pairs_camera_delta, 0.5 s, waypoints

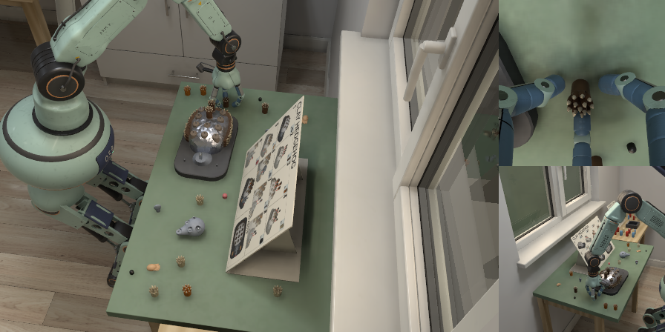R -77 -218 1698, -2 63 78, 78 -48 41, 38, tips 0 -27 147, 23 13 147, -23 14 147. Base. Camera 1210, 2 -63 -78

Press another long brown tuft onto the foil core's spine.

position x=+0 y=+0 z=+0 rotation rx=+0.0 ry=+0.0 rz=-0.1 grip=-15 thumb thumb_x=+0 thumb_y=+8 thumb_z=+0 index index_x=-8 index_y=-4 index_z=+0 middle middle_x=+7 middle_y=-4 middle_z=+0
